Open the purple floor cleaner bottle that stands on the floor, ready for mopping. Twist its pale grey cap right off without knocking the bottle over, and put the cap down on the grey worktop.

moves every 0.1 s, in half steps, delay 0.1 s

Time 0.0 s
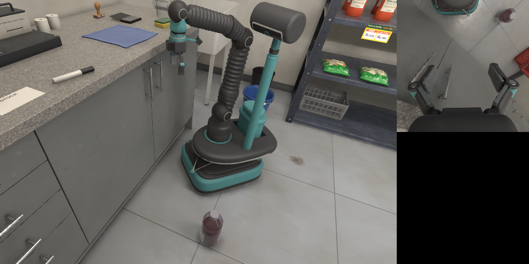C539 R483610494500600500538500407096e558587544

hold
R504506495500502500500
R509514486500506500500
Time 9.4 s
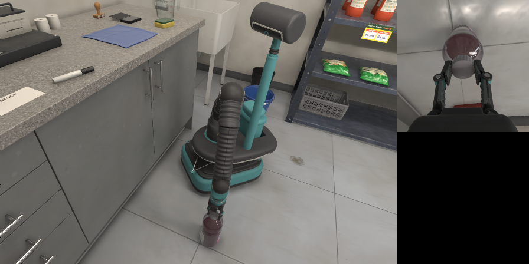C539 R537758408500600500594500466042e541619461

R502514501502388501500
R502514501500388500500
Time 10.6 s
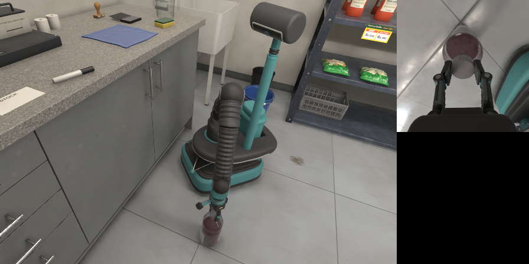C539 R537758408500600500449500586042e541619461

R502502501500406500500
R502502501500430500500
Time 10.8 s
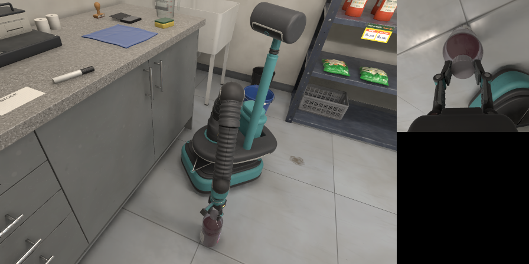C539 R537758408500600500421500561042e541619461

R502498501500460500500
R502494501
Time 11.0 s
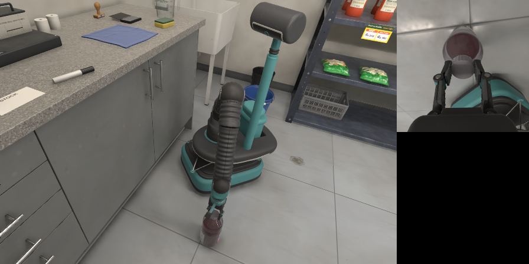C539 R537758408500600500409500542042e541619461

hold
hold
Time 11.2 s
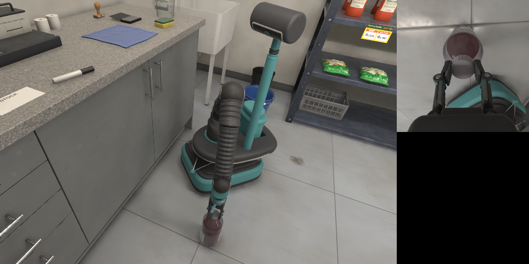C539 R538757408500600500408500540042e542618461

hold
R499496502
R499486502e498486499
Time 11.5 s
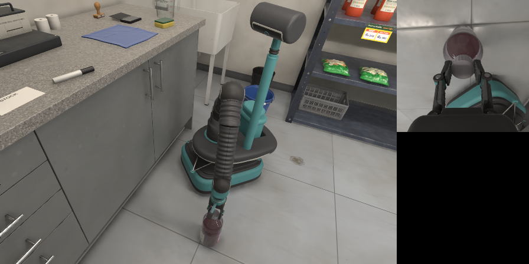C539 R538757408500600500408500540042e542618461

R500470500e498468499
R500454500e500456500
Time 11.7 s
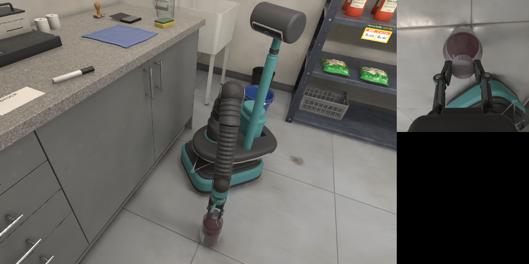C539 R537756409500600500408500540042e541617462

R500446500e501450506
R500448500e501452506
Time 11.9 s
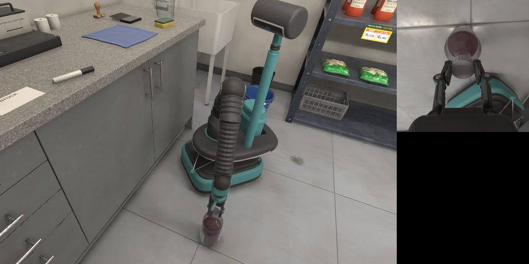C539 R537751409500600500408500540042e541612462

R500456500e499458502
R500458500e500460500
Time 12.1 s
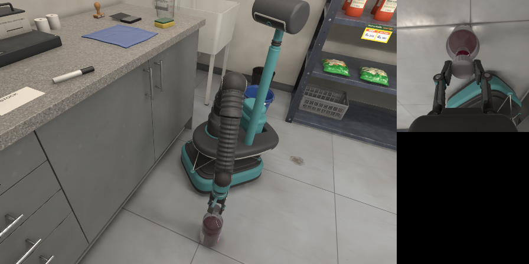C539 R537745409500600500408500540042e541607462

R500458500e500460500
R500460500e500460500
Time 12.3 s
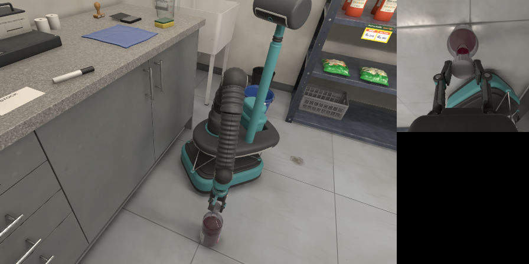C539 R537740409500600500408500540042e541602463

R500464500e500462497
R500470500e498466493
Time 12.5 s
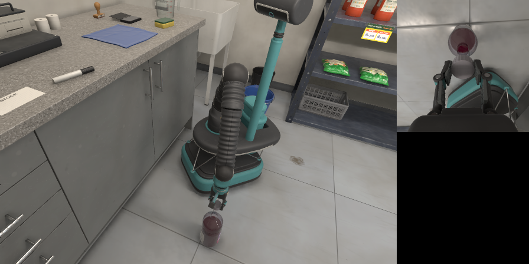C539 R537736409500600500408500540042e541598463

R500482500e499476492
R500494500
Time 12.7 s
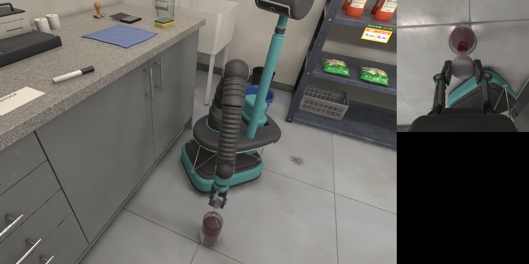C539 R537733409500600500408500540042e541594462

hold
hold
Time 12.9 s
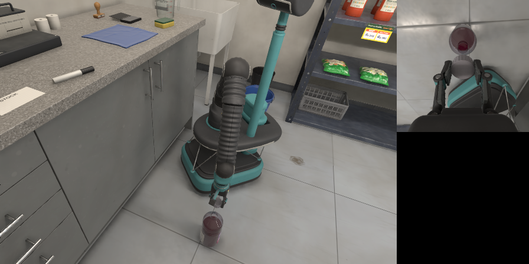C539 R537732408500600500408500540042e541593461

hold
R499496502
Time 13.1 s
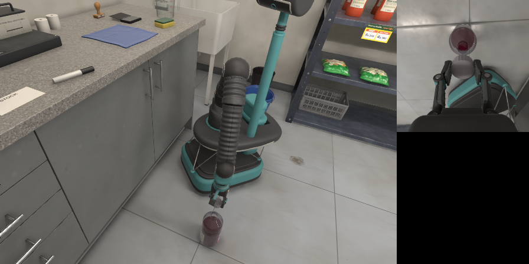C539 R537732408500600500408500540042e541593461

R495486506500502500500
R488474511500504500500
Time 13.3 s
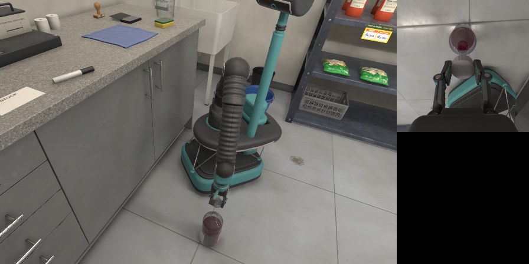C539 R537731409500600500408500540042e541593462

R479458516500508500500
R471446523500510500500
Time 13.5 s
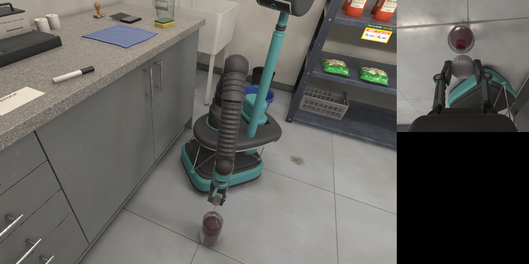C539 R536728410500600500409500542042e541591464

R466430529500512500500
R459418534500514500500
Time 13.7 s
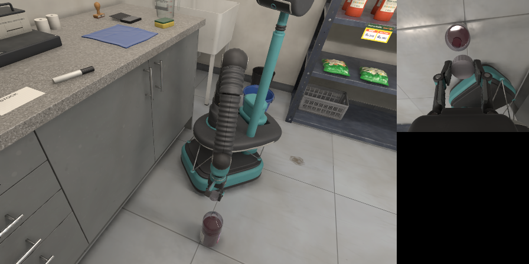C539 R532722413500600499411500545042e539587468

R454412537503516500500
R450410536503516500500
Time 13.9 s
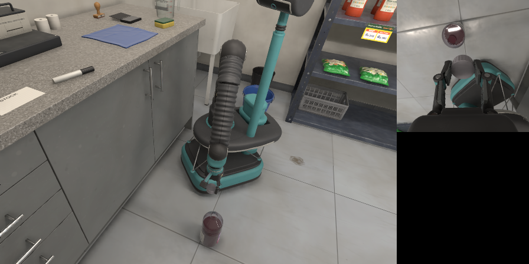C539 R528713417500600499413500550042e538581475

R451408538502516501500
R454408537502516501500
